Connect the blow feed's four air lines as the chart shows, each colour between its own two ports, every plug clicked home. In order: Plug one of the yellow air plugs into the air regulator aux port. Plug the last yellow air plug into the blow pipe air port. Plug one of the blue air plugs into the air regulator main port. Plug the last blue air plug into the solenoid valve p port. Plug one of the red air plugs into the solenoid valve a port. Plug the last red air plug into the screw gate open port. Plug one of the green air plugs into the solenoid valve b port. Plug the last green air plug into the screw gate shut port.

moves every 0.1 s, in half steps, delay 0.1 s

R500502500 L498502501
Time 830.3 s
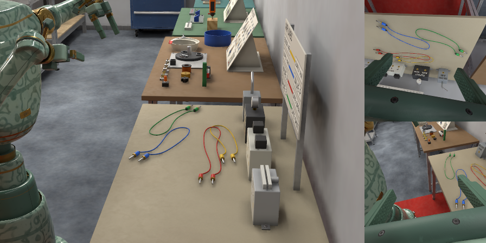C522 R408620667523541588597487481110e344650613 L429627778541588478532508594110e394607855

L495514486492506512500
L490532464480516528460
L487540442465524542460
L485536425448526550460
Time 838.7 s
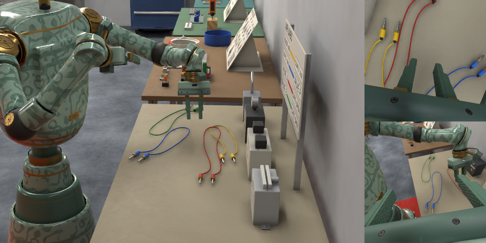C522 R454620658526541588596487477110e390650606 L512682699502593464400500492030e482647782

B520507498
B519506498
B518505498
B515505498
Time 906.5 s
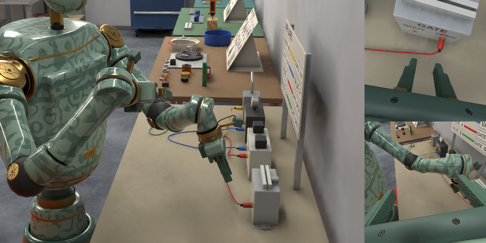C522 R477620579528540587596487476110e411650528 L529685603538592496494498400030e478669663

L475484530
hold
L498502501
hold
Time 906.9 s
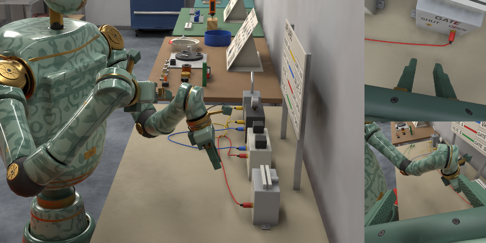C522 R477620579528540587596487476110e411650528 L525682608538592497494499400030e473672662

L498502501502500499500 B500499501
B501494511
B504487528
L500502497 B506480543
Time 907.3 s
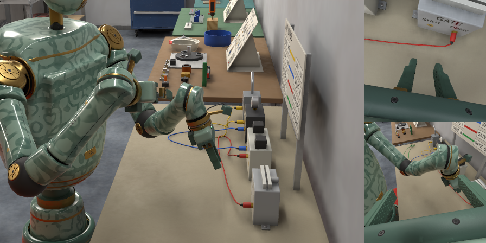C522 R478620580526541588597487478110e416650526 L525681610539592498497499400030e472672662

B507475551
B507476550
B506481540
B503489523
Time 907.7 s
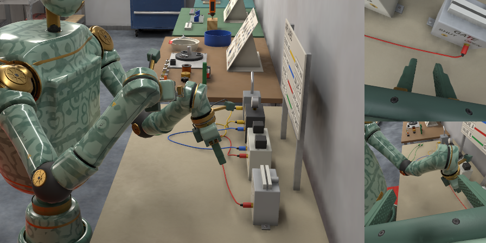C522 R487620582513540591599487492110e432650520 L529681618539592504511500401030e468672663

hold
hold
hold
hold
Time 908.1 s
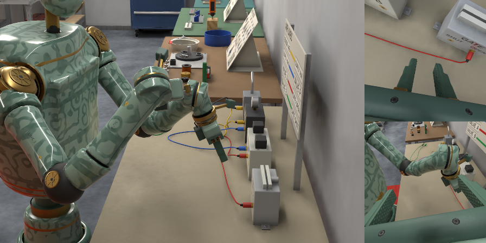C522 R488620583510541591599487495110e433650520 L529681621538592505514500401030e468672663

hold
hold
L498502507
L503504537
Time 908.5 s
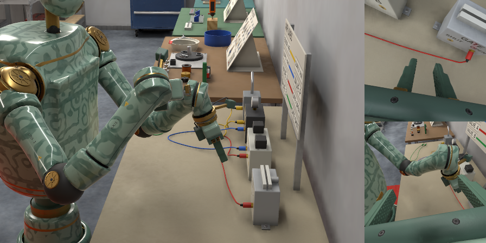C522 R488620583510540591599487495110e433650520 L529681620538592505514500401030e468672663

L508508570500498500500
L509512596500494500500
L511512607500490500500e489526545
L511512610501486502500e488522537
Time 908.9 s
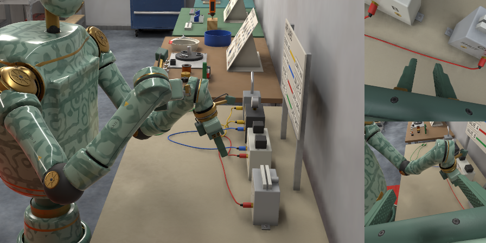C522 R488620583510540591599487495110e433650520 L531683637538592505516499401030e465678672

L513512611501482502500e479520518
L511512610502482499500e477516507
L510512611503480500500e481512506
L510512611501480502500e492508512
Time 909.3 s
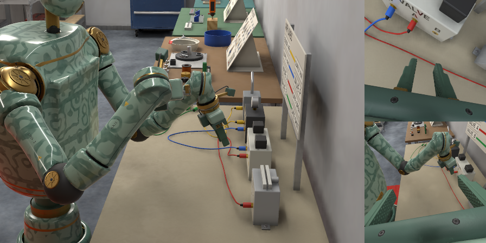C522 R488620583510540591599487495110e433650520 L533685661537592510528499404030e461682676

L510512611501480502500e497506518
L511512613503480500500e502506530
L511512613502480499500e508504546
L508512610500480500500e509504553
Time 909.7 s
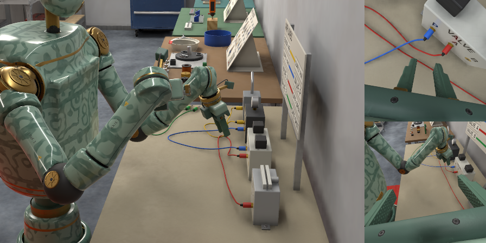C522 R488620583510540591599487495110e433650520 L536687685535592516542499409030e461683683

L504510611500480500500e509500556
L498510610502480499500e503500555
L491510609502480499500e499502557
L484510610500480500500e495502555
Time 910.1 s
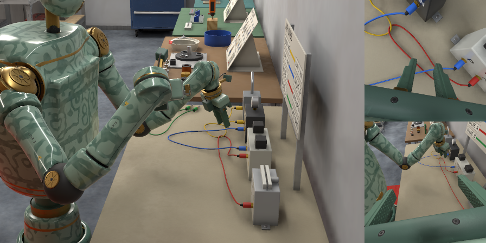C522 R488620583510540591599487495110e433650520 L536689710532592521555499417030e461684696

L479510609501480502500e491500553
L473510606501482502500
L470510606500482500500
L468510606502480499500
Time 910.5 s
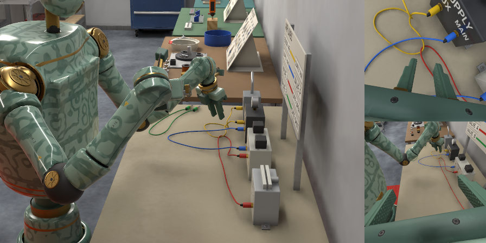C522 R488620583510540591599487495110e433650520 L531691734528593525567500426030e458684708

L468510606502480499500e480494560
L469510604500480500500e480490562
L470510606500480500500
L469510607500480500500
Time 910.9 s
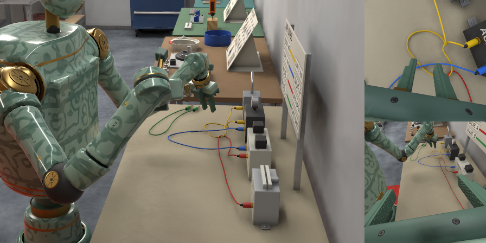C522 R488620583510540591599487495110e433650520 L524693757524593529577499437030e454682721

L468510606500482500500
L468510606503482500500
L469510604503484500500
L470516606500486500500
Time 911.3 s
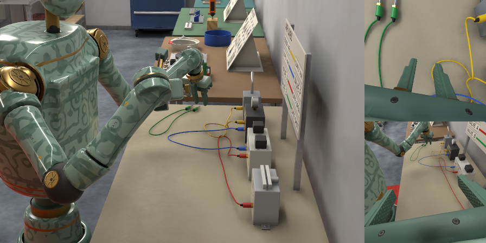C522 R488620583510540591599487495110e433650520 L517695780519593532586500448030e450677733

L473522603500490500500e478468559
L483534587502494499500e478470551
L491542566
L495528537
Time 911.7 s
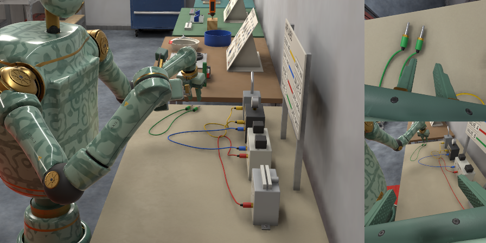C522 R488620583510540591599487495110e433650520 L513701801517593533589500454030e446671744

hold
hold
hold
hold
